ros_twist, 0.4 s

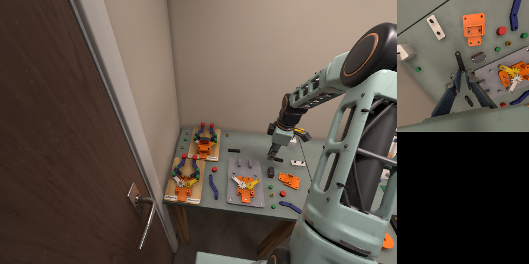R 536 -97 866, 0 0 -100, -98 21 0, 13. Base. Camera -1 146 1537, 68 10 -73, 14 -99 0

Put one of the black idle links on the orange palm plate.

twist: {linear: {x: -0.062, y: 0.123, z: 0.045}, angular: {x: 0.00, y: 0.00, z: -0.39}}
gripper: {position: 0.008}
cmd_vel: {linear: {x: 0.000, y: 0.000}, angular: {z: 0.000}}
